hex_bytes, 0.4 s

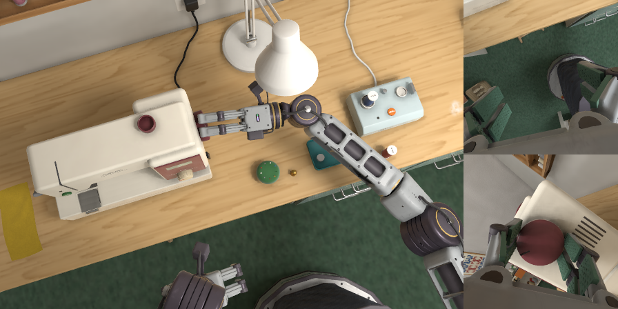R -75 962 263, -99 -4 -15, -8 96 26, 70. L -64 879 -88, 0 100 0, 96 0 29, 112. Camera 1201, -2 98 20, 100 2 0

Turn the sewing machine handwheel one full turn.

7F47FE80188980C4B0766800800800800800800000
